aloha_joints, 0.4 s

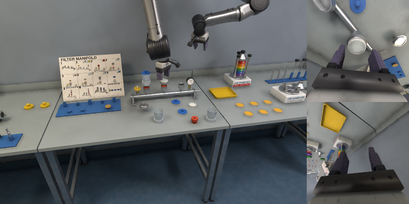R joints -57 23 -38 135 -42 -92 123, -9 -210 344, 9 -41 -91, 98 21 0, 53. L joints -24 7 -48 97 -13 -76 55, 105 16 176, 0 0 -100, -10 100 0, 62. Torso joints 748. Base. Camera -734 921 732, 61 -59 -52, -70 -71 -1
[-0.411, 0.123, -0.830, 1.699, -0.227, -1.333, 0.965, 0.66, -1.001, 0.400, -0.666, 2.363, -0.738, -1.604, 2.155, 0.57, 0.748, 0.000, 0.000, 0.000]

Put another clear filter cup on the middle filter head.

[-0.537, 0.243, -0.820, 1.815, -0.249, -1.289, 0.989, 0.85, -1.001, 0.400, -0.666, 2.363, -0.739, -1.604, 2.155, 0.57, 0.748, 0.000, 0.000, 0.000]
